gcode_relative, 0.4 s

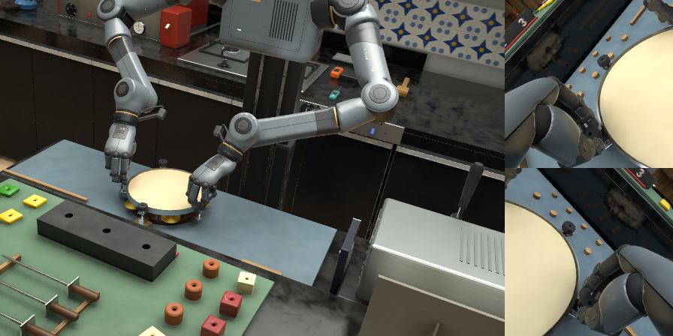R 498 -231 75, 2 1 -100, 98 21 2, 9, tips 15 34 123, 25 59 124, 6 62 124, -13 40 59. L 517 1 75, 3 -1 -100, -90 44 -3, 10, tips 19 -34 123, 25 -61 125, 6 -59 122, -13 -41 60. Base. Camera 1590 373 815, -85 -20 -48, -30 94 14

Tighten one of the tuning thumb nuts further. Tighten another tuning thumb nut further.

T1 G91 G1 X0.9 Y0.3 Z0.0 A-0.2 B-0.1 C-19.1 S0.0
T1 M100 (ring) -0.1 1.4 -1.7
T2 G91 G1 X0.2 Y0.0 Z0.1 A0.3 B0.0 C-13.8 S0.0
T2 M100 (thumb) -0.2 -3.7 -1.2
T2 M100 (index) 0.1 3.5 -1.4
T2 M100 (ring) -0.1 -1.6 -2.6
